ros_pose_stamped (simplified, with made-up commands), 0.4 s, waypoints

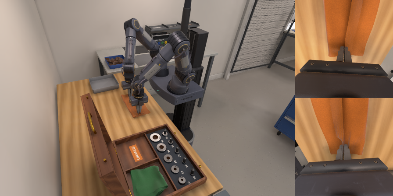R 407 40 19, 0 0 -100, 100 -1 0, 2. L 419 237 21, 0 0 -100, -100 0 0, 2. Base. Camera 740 1033 772, -35 -72 -60, -91 42 2
right_pose: {position: {x: 0.4071, y: 0.0397, z: 0.0191}, orientation: {x: 0.709, y: 0.705, z: 0.000, w: 0.001}}
right_gripper: {position: 0.0025}
left_pose: {position: {x: 0.4186, y: 0.2368, z: 0.0210}, orientation: {x: -0.706, y: 0.708, z: -0.001, w: 0.001}}
left_gripper: {position: 0.0020}
base: {forward: 0.0000, left: 0.0000, turn_left: 0.000}

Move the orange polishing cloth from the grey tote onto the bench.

right_pose: {position: {x: 0.4070, y: 0.0383, z: 0.0189}, orientation: {x: 0.709, y: 0.705, z: 0.001, w: 0.001}}
right_gripper: {position: 0.0018}
left_pose: {position: {x: 0.4166, y: 0.2371, z: 0.0187}, orientation: {x: -0.706, y: 0.708, z: 0.000, w: 0.001}}
left_gripper: {position: 0.0000}
base: {forward: 0.0000, left: -0.0002, turn_left: 0.000}
